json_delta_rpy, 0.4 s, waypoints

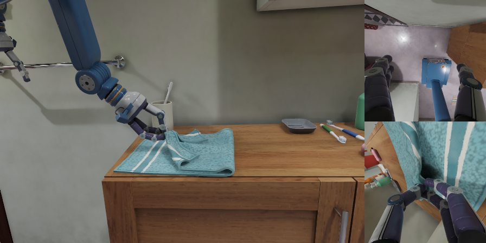R 536 -318 59, 15 -70 -70, 12 71 -69, 0, tips 0 -7 145, 12 6 145, -12 -8 142. L 659 226 220, 0 0 -100, 0 -100 0, 126, tips 0 75 145, 12 -74 147, -12 -74 147. Camera -153 -452 267, 96 11 -25, 10 -99 -5

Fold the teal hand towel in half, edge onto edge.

{"right": {"position": {"x": 3.2, "y": 21.9, "z": -14.7}, "rotation": {"roll": 2.9, "pitch": 0.2, "yaw": -0.1}, "thumb": {"thumb_x": 0.0, "thumb_y": 29.1, "thumb_z": -19.7}, "index": {"index_x": 0.0, "index_y": -22.4, "index_z": -11.6}, "middle": {"middle_x": 0.0, "middle_y": -13.0, "middle_z": -8.5}}, "left": {"position": {"x": 0.0, "y": -0.3, "z": 0.1}, "rotation": {"roll": 0.0, "pitch": -0.1, "yaw": 0.0}}}
